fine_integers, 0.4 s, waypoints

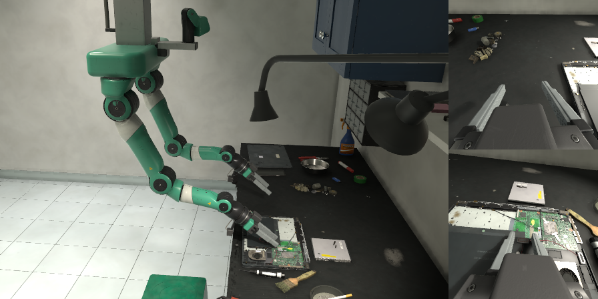R 550 -202 790, 79 1 -61, 1 -100 0, 36. L 532 146 834, 76 1 -65, 7 -99 7, 80. Base. Camera 427 -1537 1652, -5 93 -36, 100 6 3
55025,-20188,78989,-28178,-189,-13772,3596,53163,14627,83414,28232,1504,12948,8000,0,0,0

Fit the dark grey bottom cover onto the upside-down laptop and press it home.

55006,-20192,78995,-28182,-189,-13769,2396,53162,14627,83400,28232,1504,12947,8000,-5,-16,0
